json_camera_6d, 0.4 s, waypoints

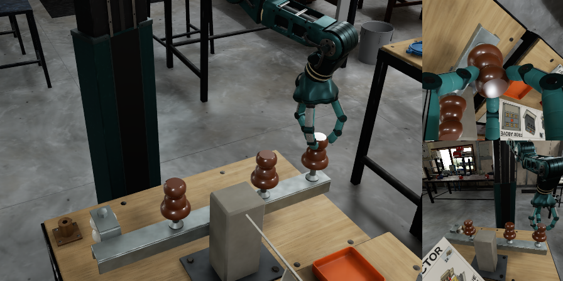R 245 -5 1134, 12 92 36, 52 25 -82, 41, tips 0 -29 152, 25 14 152, -25 14 152. Base. Camera 878, 1 -83 -56
{"arm": {"position": [0.245, -0.005, 1.134], "rotation": [0.845, -0.289, 0.450, 0.520, 0.250, -0.817], "gripper": 0.041, "thumb": [0.000, -0.029, 0.152], "index": [0.025, 0.014, 0.152], "middle": [-0.025, 0.014, 0.152]}, "base": [0.000, 0.000, 0.000]}

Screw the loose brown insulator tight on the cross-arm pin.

{"arm": {"position": [0.246, -0.005, 1.134], "rotation": [0.939, 0.203, -0.278, -0.329, 0.293, -0.898], "gripper": 0.026, "thumb": [0.000, -0.015, 0.146], "index": [0.007, 0.004, 0.144], "middle": [-0.007, 0.004, 0.144]}, "base": [0.000, 0.000, 0.000]}
